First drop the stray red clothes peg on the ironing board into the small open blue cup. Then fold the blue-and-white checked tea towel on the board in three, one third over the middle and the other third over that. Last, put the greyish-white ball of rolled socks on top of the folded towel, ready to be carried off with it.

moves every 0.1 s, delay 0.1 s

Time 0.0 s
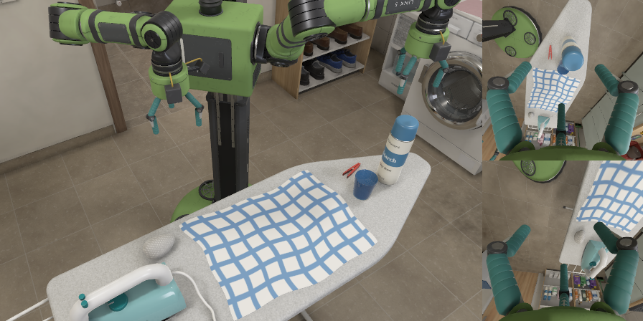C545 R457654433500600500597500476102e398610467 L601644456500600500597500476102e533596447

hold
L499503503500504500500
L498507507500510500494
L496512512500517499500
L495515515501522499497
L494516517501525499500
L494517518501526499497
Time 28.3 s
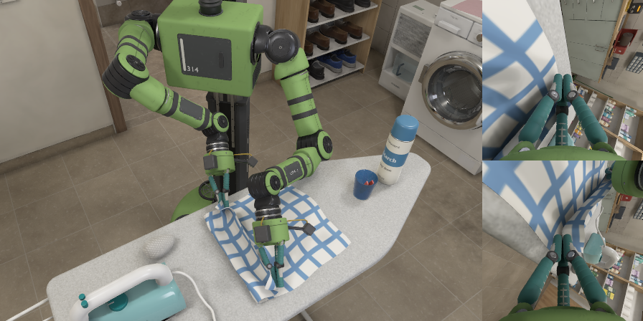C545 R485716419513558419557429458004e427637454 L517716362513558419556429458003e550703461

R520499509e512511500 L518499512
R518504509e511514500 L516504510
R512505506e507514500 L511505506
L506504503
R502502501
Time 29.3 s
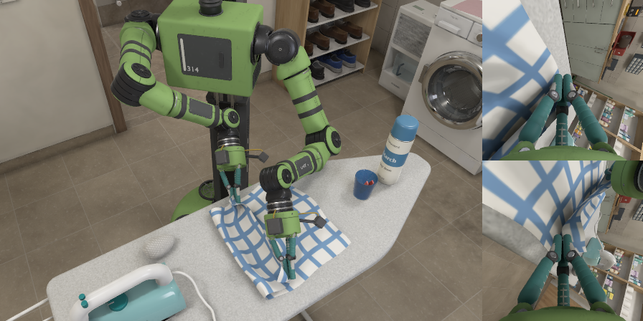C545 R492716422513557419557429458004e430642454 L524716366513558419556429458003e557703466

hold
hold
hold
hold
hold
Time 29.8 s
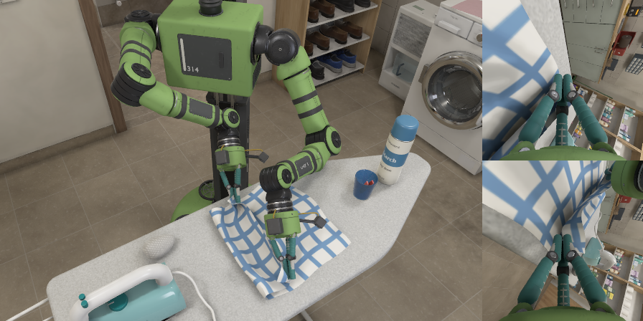C545 R492716422513558419557429458004e430642454 L524716366513558419556429458003e557703466

hold
hold
hold
hold
hold
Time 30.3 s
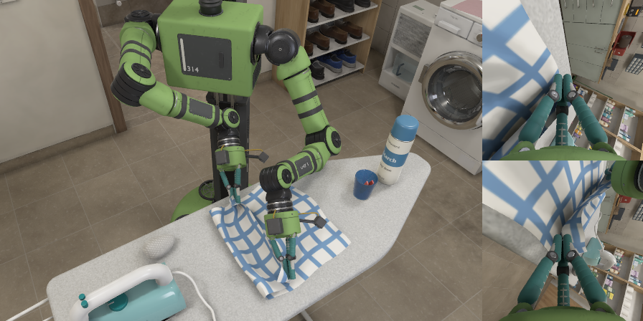C545 R492716422513557419557429458004e430642454 L524716366513558419556429458003e557703466

hold
hold
hold
hold
hold
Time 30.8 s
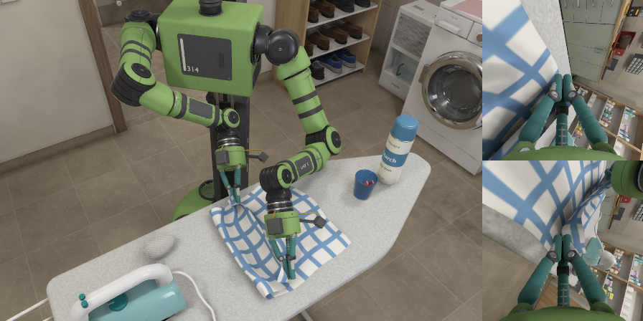C545 R492716422513557419557429458004e430642454 L524716366513558419556429458003e557703466

hold
hold
hold
hold
hold
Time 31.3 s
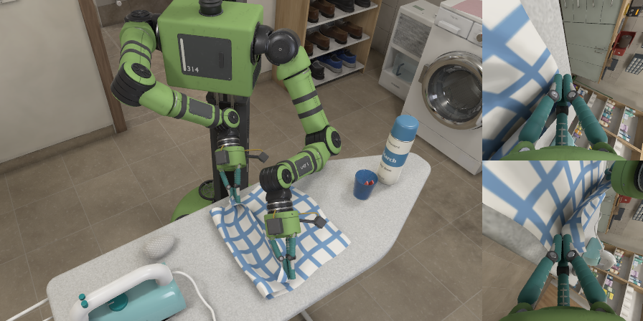C545 R492716422513557419557429458004e430642454 L524716366513558419556429458003e557703466

hold
hold
hold
hold
hold
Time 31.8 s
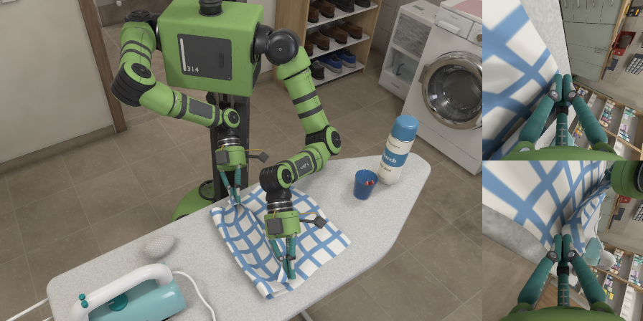C545 R492716422513557419557429458004e430642454 L524716366513558419556429458003e557703466

hold
hold
hold
hold
hold
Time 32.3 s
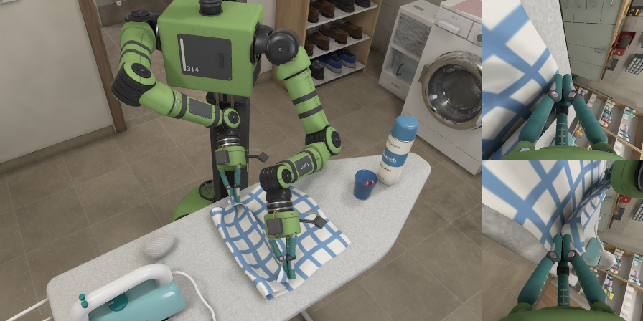C545 R492716422512557419557429458004e430642454 L524716366513558419556429458003e557703466

hold
hold
hold
hold
hold
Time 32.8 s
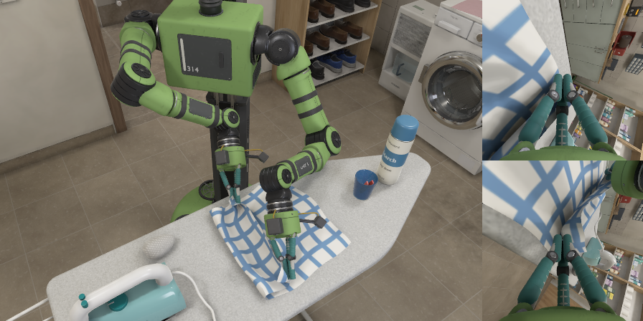C545 R492716422513557419557429458004e430642454 L524716366513558419556429458003e557703466

hold
hold
hold
hold
hold
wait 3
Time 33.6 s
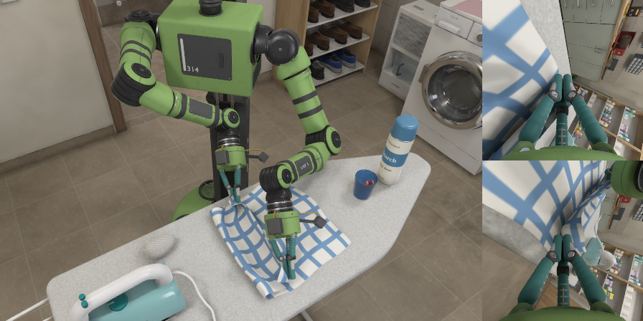C545 R492716422513557419557429458004e430642454 L524716366513558419556429458003e557703466

hold
hold
hold
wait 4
R499499499496500506500e506505501 L500499499496500507500e500499500
R499499499493500513500e512511501 L499499499493500513500
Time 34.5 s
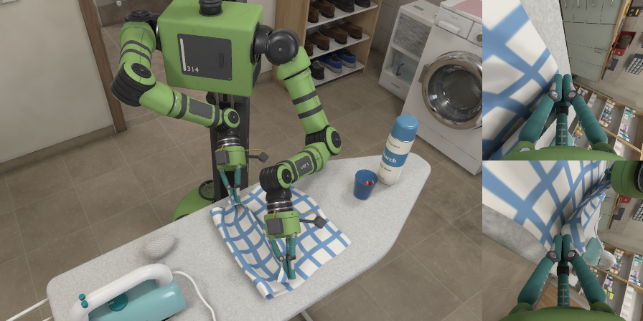C545 R492716422513557419557429458004e430642454 L524716366513558419556429458003e557703466

R499499499490500518500e517517502 L499499499490500519500e507504512
R499499499488500521500e520519503 L499499500488500521500e504511525
R499498500488500521500 L499499499487500521500
R498498499488500520500 L498499499488500520500
R498499500491500515500 L499499500491500515500
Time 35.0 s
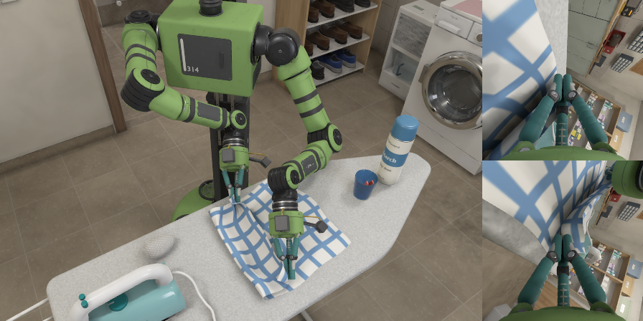C545 R492715422502549413571438466004e436647455 L523715366501550413570438465003e559705472

hold
hold
R500500500
hold
hold
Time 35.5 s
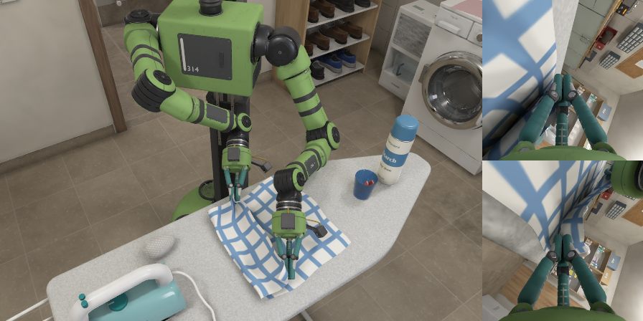C545 R492715422496542410578445471004e441648456 L523715366495543410578445470003e559707477

hold
hold
hold
hold
hold
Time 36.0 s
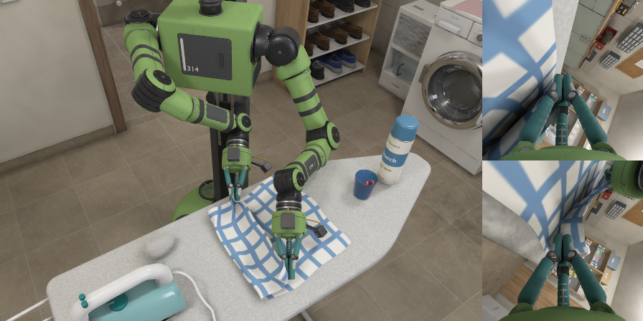C545 R492715422496542410578445471004e441648456 L523715366495543410578445470003e559707477

hold
hold
hold
hold
hold
hold
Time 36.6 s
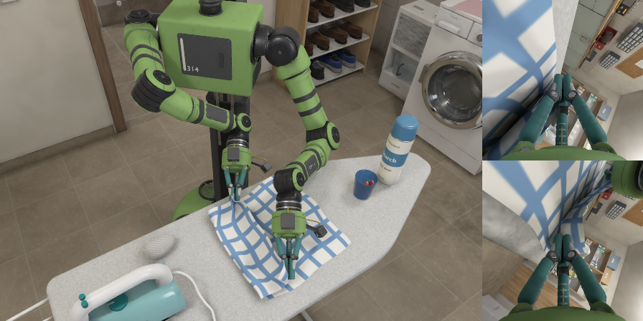C545 R492715422496542410578445471004e441648456 L523715366495543410578445470003e559707477

hold
hold
hold
hold
hold
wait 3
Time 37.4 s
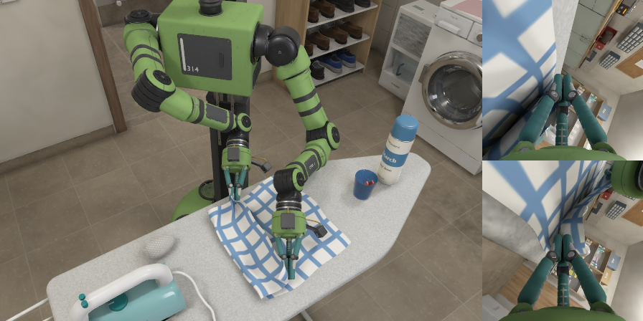C545 R492715422496542410578445471004e441648456 L523715366495543410578445470003e559707477

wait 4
R500500500500500500512 L500500500500500500513
hold
hold
hold
R501500500501500500506 L501500500500500500506
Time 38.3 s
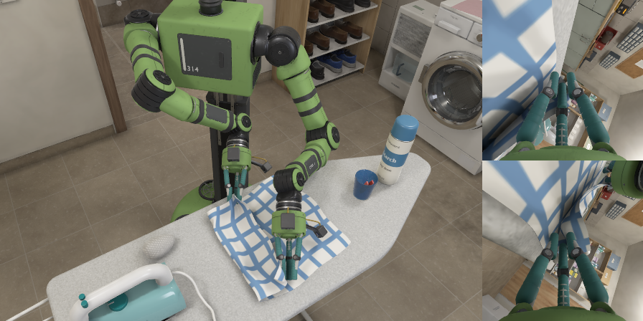C545 R492715422496542410578445471016e441648456 L523715366495543410578445470016e559707477

R507500504502500497500e499505500 L507500503502500497500
R514499508504500494504e499506500 L514499508504500493503
R523498513507500488500e498508500 L523498513507500487500
R529497516510500483500 L529497517509500483503
R529494516511499482500 L530494517511499483500
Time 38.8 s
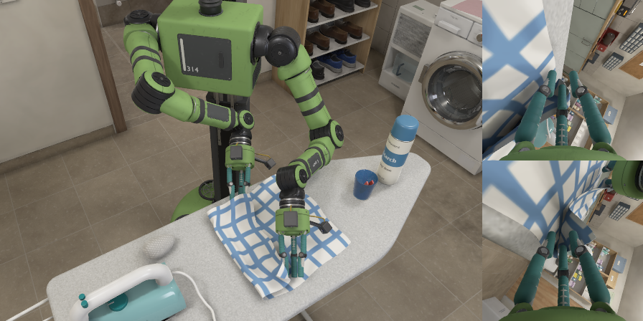C545 R496715424499547412574441468026e441650456 L527715368499547412574441468027e562706477

R525492515511499484507 L528491516511498485506
R523488516512498485500 L528487517512497485500
R524485518514497484507 L531483521514497484506
R525483523516496482500 L536481526516496482500
R526481526517496481507 L538481529517496481507
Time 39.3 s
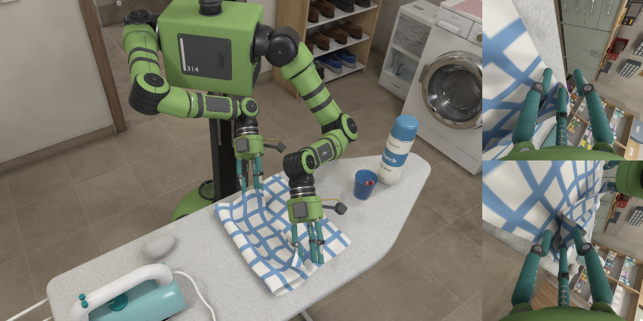C545 R506711430512559420561432459040e438650456 L539711375512558420561432459040e570699475

R525482528517496480500 L540483531518495480500
R525483528517496480506 L539485531518495480505
R524490526516495481500 L538491529517495481500
R522498523515496482500 L536500525516496483500
R519512515511497487500 L529514516512497488500
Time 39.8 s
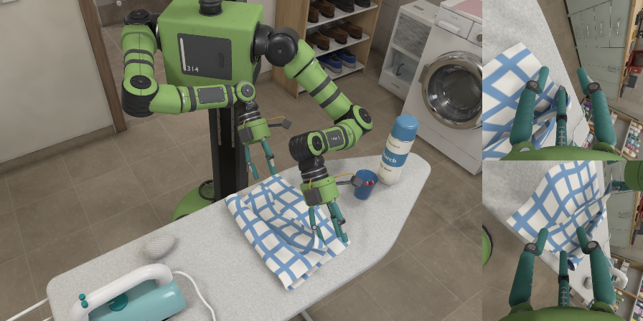C545 R515705440532569436546429447052e432651455 L553705386532569435546428447052e578690472

R515523507507498492500 L521525506
R510524501 L512525501
L506517499501499498500
L502507499
hold
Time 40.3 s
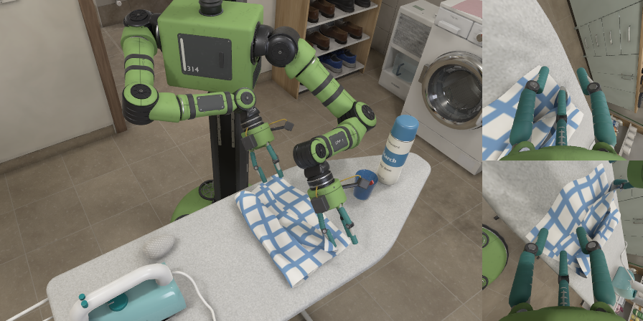C545 R520712443540571442540429442052e431658456 L560712388540571442541429442052e581688474

L500500500500500500500
hold
hold
hold
hold
R490500492500500500491 L498493507
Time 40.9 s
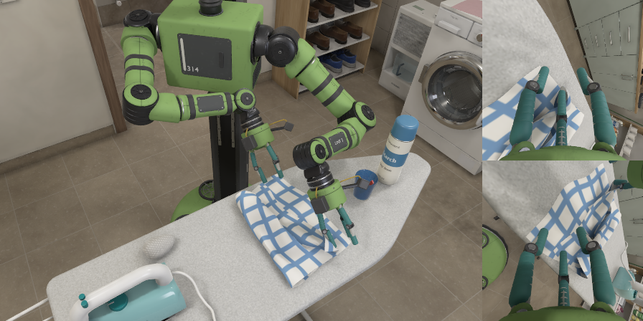C545 R520712443540571442540429442052e431658456 L560712388540571442541429442052e580688474

R481500483500500500483 L495487513
R472500476 L493480519
R470500475 L492479520
R477500481 L495483516
R486500488
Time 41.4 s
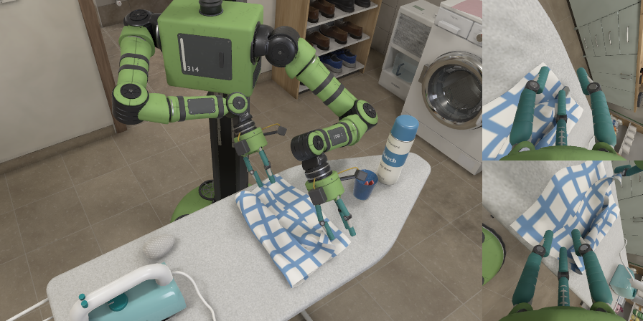C545 R513712437540571442540429442035e424657455 L558707393540571441541429442052e582687475

hold
hold
hold
hold
R499502500 L496503494500500500493
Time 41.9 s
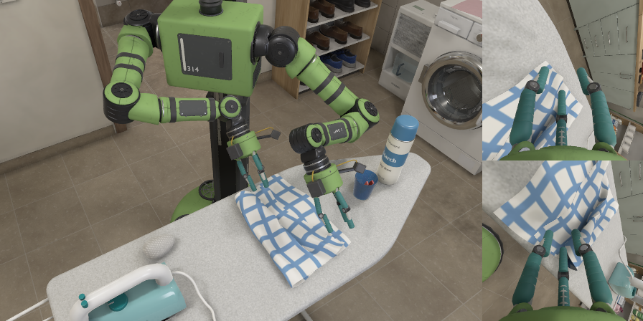C545 R510712434540571442541429442035e420656455 L558705395540571442541429442052e583686475

R500504500 L494507488500500500483
R500505500 L490514480
R500506500 L488520476
R500506500 L490523480
R500506501 L493523487
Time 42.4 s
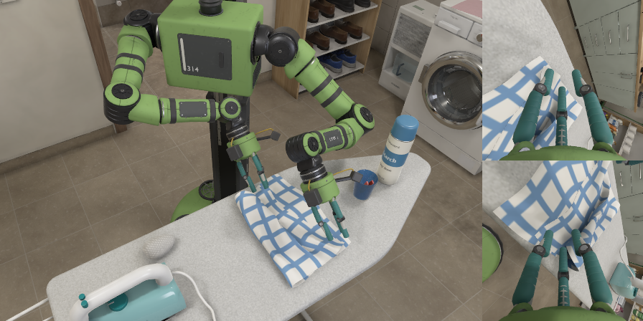C545 R510713434540571442540429442035e420657455 L555709390540571442541429442035e579688472

R500509501 L497521494
R500511501 L499518498
R500510501 L500513500
R500506500500500500494 L500508501500500500494
R499504501 L499504501
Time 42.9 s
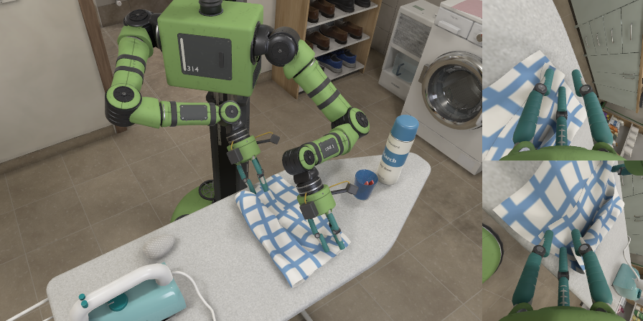C545 R510717434540571442540429442035e420659455 L554716387540571442541429442035e576691472

R499503501500500500489 L499503502500500500489
R499503502
R499502501500500500495 L499502501500500500495
R499503502 L499502501
R499502501500500500494 L499502501500500500494
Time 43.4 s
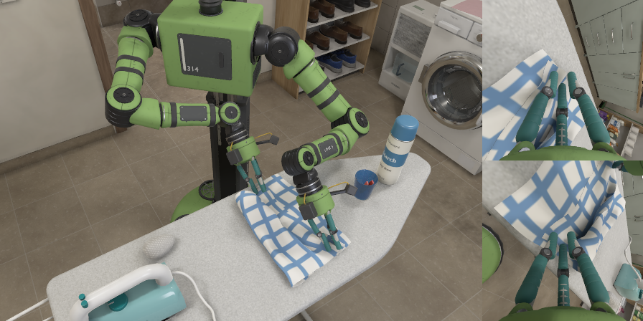C545 R510717435540571442541429442019e420660455 L554717388540571442541429442019e576692472

R499503501 L499502501
R499502500500500500486 L499502501500500500487
hold
R500502500 L500502500
L500502501
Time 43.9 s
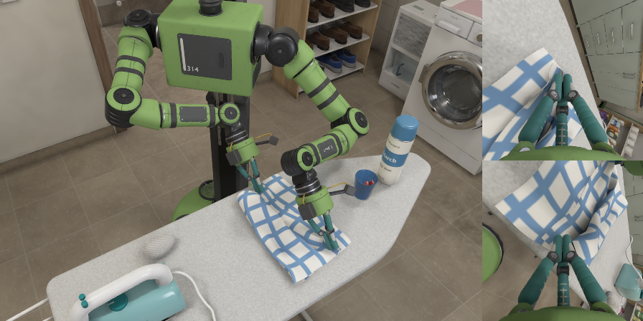C545 R509718435540571442541429442002e420661456 L553718388540571442541429442004e576692472

hold
hold
hold
hold
R501495500500500500518
R501491500500500500533
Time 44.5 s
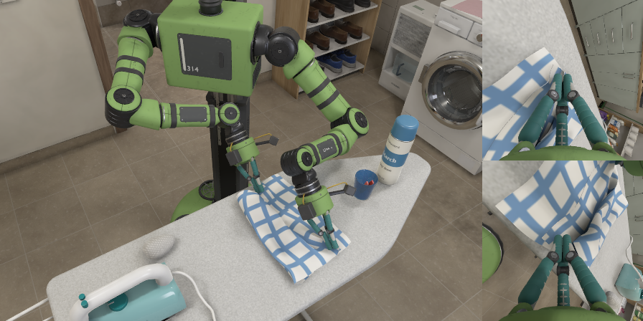C545 R509718435541571442541429442002e420661456 L553718388540570441541429442004e576692473

R502490499
R502494498
R502500497
R501506498
R501507499
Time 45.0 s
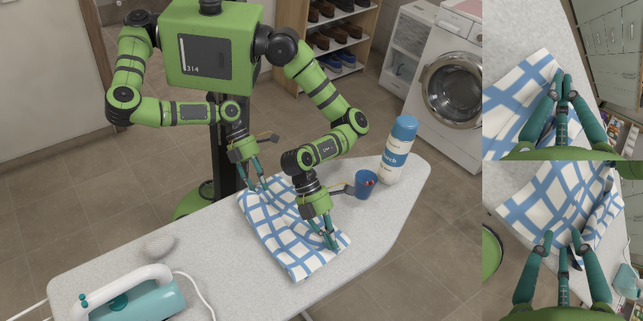C545 R510716435540571442540429442035e420659455 L553718388540570442541429442004e576692473

R500506500500500500494
hold
R499506501501500500489
hold
R498505501500501501494 L500501499
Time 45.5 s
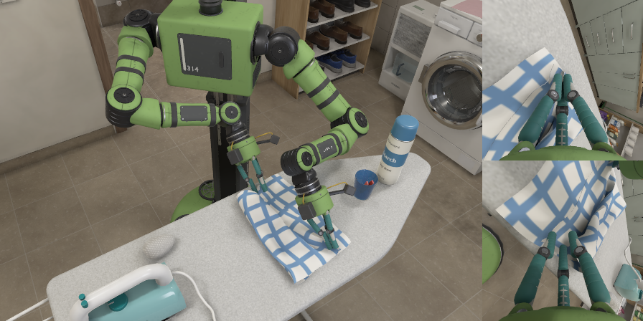C545 R510717435541570442540429442024e420660456 L553718388540570441541429442004e576692473

hold
R500505501500500501495
R500505501
R500505502501499500486
hold
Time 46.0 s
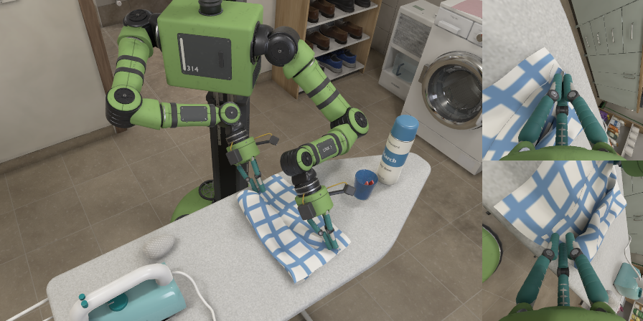C545 R509718435540570441541429443011e420661456 L553718388540570442541429442004e576692473

R500504501
hold
R500504501
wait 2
R500501500 L500499499500500500526
R500497500500500500510 L499496499
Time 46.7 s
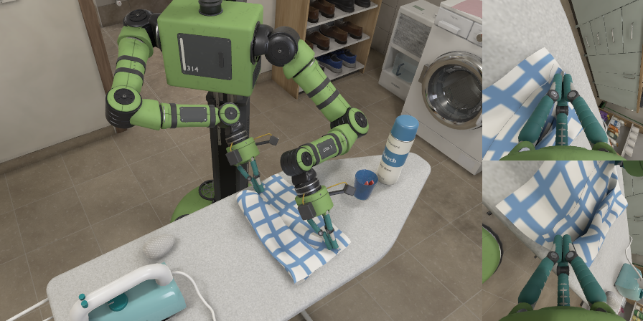C545 R509719435541570441540429443002e420661456 L553718388540570442541429442004e576692473

R500489500500500500505 L499489500501500501500
R500481498499500499517 L498481500503500503520
R502472490498501499500 L490474498506501504500
R505469481498501498535 L479470495508501505516
R508471469498501498500 L463474492509501506500
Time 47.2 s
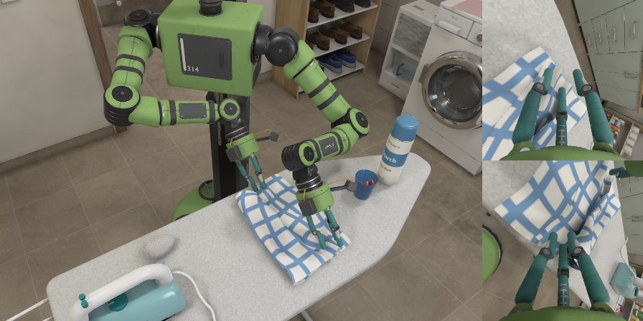C545 R510713434541569441540428443024e419659455 L552713388538573444542432440041e576691471

R510480461498501498514 L454482490510501507508
R509496463 L457499490508501506500
R507512472 L467513492506501504500
R504523484499500499500 L481525496
R502527493499500499489 L491528499501500501486
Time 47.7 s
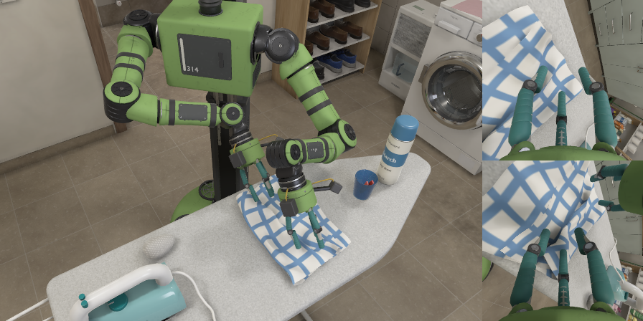C545 R512709422541568439538426444046e421655455 L538710385532582452546442432057e564692459

R498523498 L495523501
R495516500500500500478 L495515503500500500471
R493509499 L494508503
R492506499500500500489 L493504503500500500483
R492505499 L494504503
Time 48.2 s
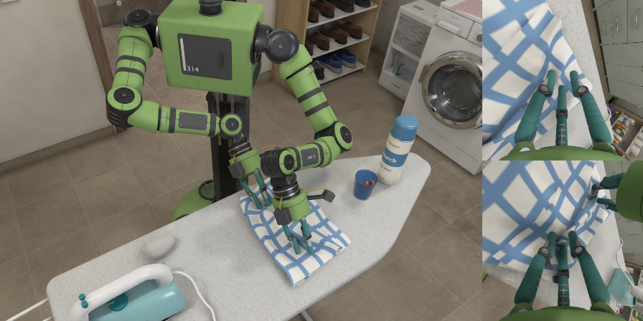C545 R512716421542567439538426444021e420660456 L535717385532582452546443432024e562694460

R492504499500500500485e494499500 L494504502500500500483
R492504498e493499500 L496504501
R493503497e493498500 L496503500
Re495499500
R496502498
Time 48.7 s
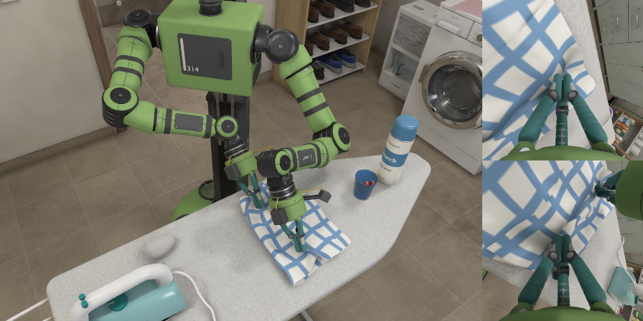C545 R509717420542567438537426445002e418660456 L533718386532582452546443432004e561695460

hold
hold
hold
hold
R500492499500500500515
R502483498500500500540
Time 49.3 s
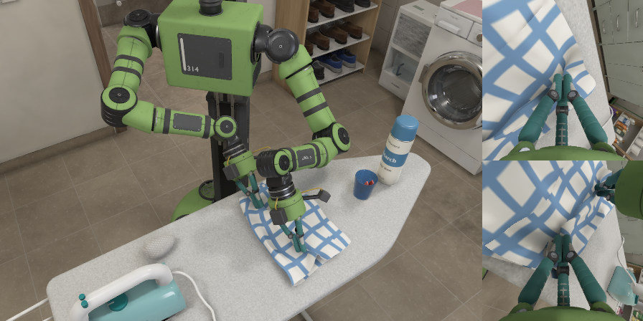C545 R508717420542567439538426445002e417660456 L533718386532582452546442432004e561696460

R506476495500500500540
R510475493500500500540
R513478492500500500525
R513482491
hold
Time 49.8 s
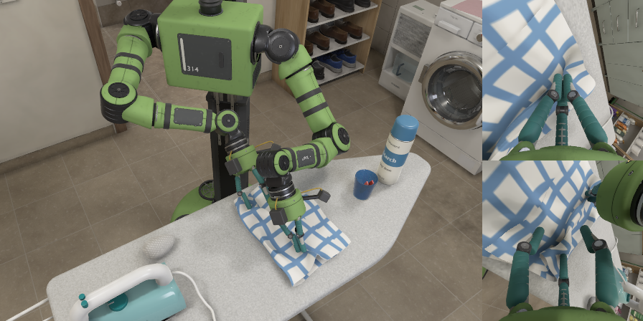C545 R510710419542567439537426445068e418656455 L533718386532582452546442432004e561696460

R505494496
hold
hold
hold
hold
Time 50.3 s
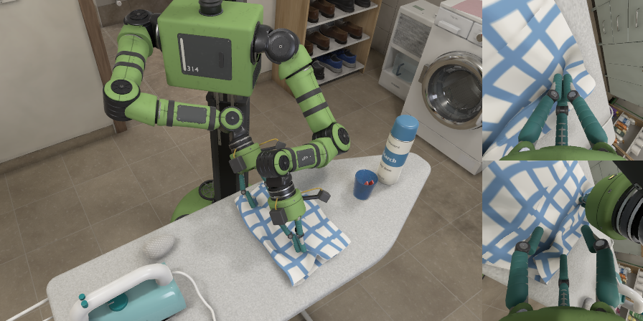C545 R513707417542567438537426445068e421654454 L533718386532582452546442432004e561696460

R497508499500500500489
R494517498
R493525498
R494527498500500500489
R495522500
R496514502500500500487
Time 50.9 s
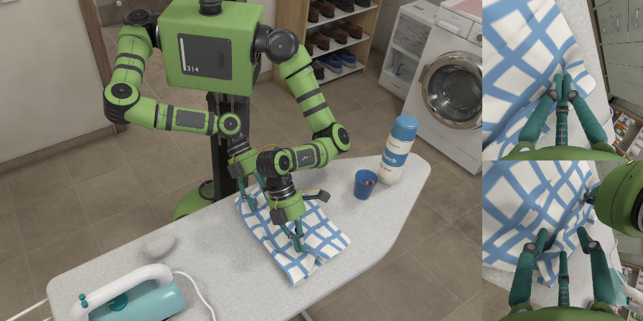C545 R511713417542567438538426445048e420658455 L533718386532582452546442432004e561696460

R497508503
R498505503500500500487
R498504503
R498504502500500500488
R498504502
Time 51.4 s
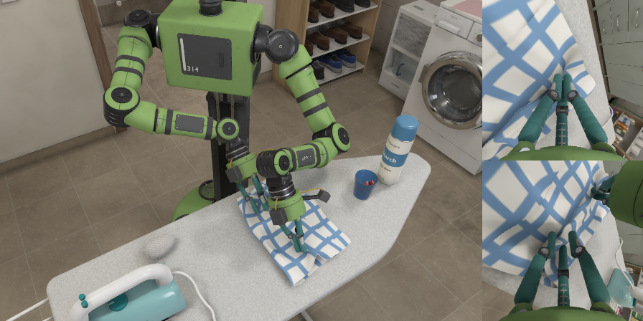C545 R510717418542567438538425445024e419660456 L533718386532582452546442432004e561696460

R499504501500500500485
R499504501
R499504501
hold
hold
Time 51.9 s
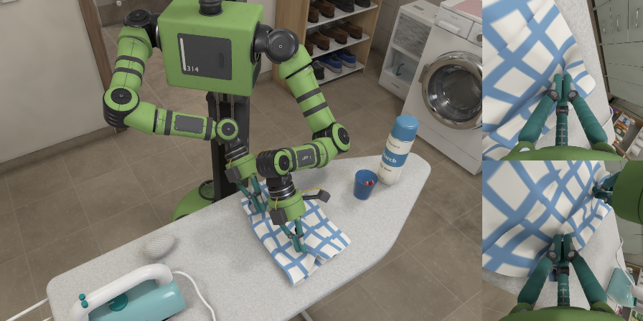C545 R509717418542566438537425445005e418661456 L533718386532582452546442432004e561696460

hold
hold
hold
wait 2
R495493497500500500500 L496495496503500503500
R489484492499500499500e488486498 L491489493506500505500
